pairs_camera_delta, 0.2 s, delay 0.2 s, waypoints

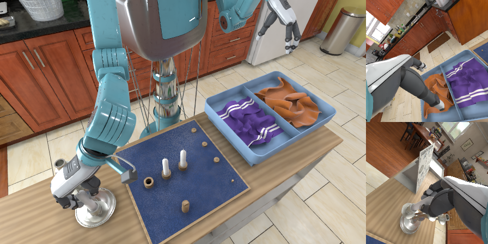R -224 173 463, -5 66 75, -90 30 -32, 11, tips 15 34 123, 24 60 125, 7 60 125. L 311 -270 694, -2 66 75, -69 -55 46, 96, tips 15 12 123, 21 -106 124, 4 -106 125. Base. Camera 713, 2 -66 -75

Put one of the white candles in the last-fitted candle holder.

R: position x=+0 y=+0 z=+0 rotation rx=+0.0 ry=+0.4 rz=-0.3 grip=+5 thumb thumb_x=+0 thumb_y=-3 thumb_z=+0 index index_x=+0 index_y=+3 index_z=+0 middle middle_x=+0 middle_y=+3 middle_z=+0 | L: position x=+0 y=+0 z=-1 | base forward=+0 left=+0 turn_left=+0.0
